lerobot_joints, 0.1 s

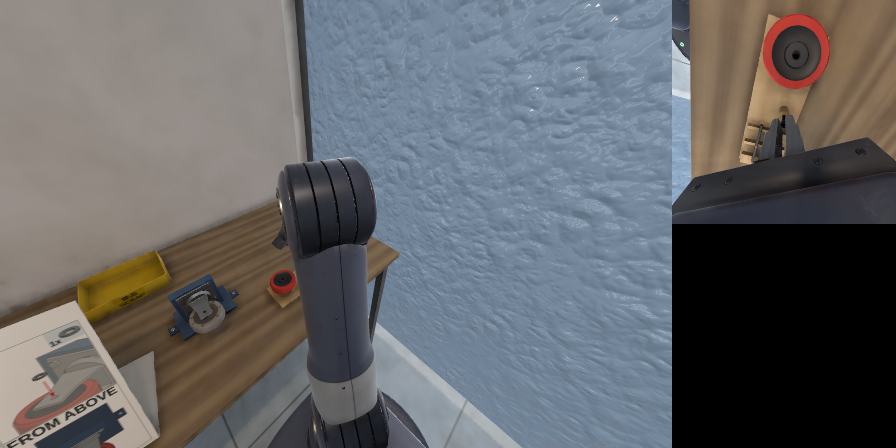R joints 28 22 91 1 67 -150, 419 -188 67, 0 1 -100, 85 53 1, 8. Torso joints 346. Base. Camera 1 91 585, 55 -57 -61, -72 -70 0
{"j1.pos": 28.0, "j2.pos": 21.9, "j3.pos": 91.3, "j4.pos": 0.5, "j5.pos": 66.9, "j6.pos": -150.5, "grip.pos": 8, "t1.pos": 346.0, "forward.pos": 0.0, "left.pos": 0.0, "turn_left.pos": 0.0}

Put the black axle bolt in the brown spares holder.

{"j1.pos": 28.0, "j2.pos": 22.1, "j3.pos": 91.5, "j4.pos": 0.5, "j5.pos": 66.4, "j6.pos": -150.5, "grip.pos": 0, "t1.pos": 346.0, "forward.pos": 0.0, "left.pos": -0.1, "turn_left.pos": 0.0}
